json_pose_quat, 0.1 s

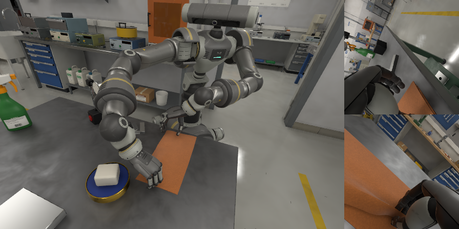R 648 -511 14, 1 1 -100, 69 73 1, 7, tips 13 29 104, 17 49 105, 3 49 105, -10 44 102, -24 46 92. L 461 -364 21, 25 -28 -93, 68 73 -4, 48, tips 13 -10 104, 17 -70 105, 3 -69 106, -11 -70 102, -23 -71 92. Camera 953 -603 453, -76 37 -53, 40 91 6
{"right": {"position": [0.648, -0.511, 0.014], "rotation": [0.004, 0.369, 0.930, 0.006], "gripper": 0.007, "thumb": [0.013, 0.029, 0.104], "index": [0.017, 0.049, 0.105], "middle": [0.003, 0.049, 0.105], "ring": [-0.010, 0.044, 0.102], "little": [-0.024, 0.046, 0.092]}, "left": {"position": [0.461, -0.364, 0.021], "rotation": [0.170, 0.357, 0.914, -0.088], "gripper": 0.048, "thumb": [0.013, -0.010, 0.104], "index": [0.017, -0.070, 0.105], "middle": [0.003, -0.069, 0.106], "ring": [-0.011, -0.070, 0.102], "little": [-0.023, -0.071, 0.092]}}

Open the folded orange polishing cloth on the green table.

{"right": {"position": [0.648, -0.511, 0.013], "thumb": [0.013, 0.030, 0.104]}, "left": {"position": [0.464, -0.366, 0.018], "thumb": [0.013, -0.009, 0.104], "little": [-0.023, -0.072, 0.092]}}
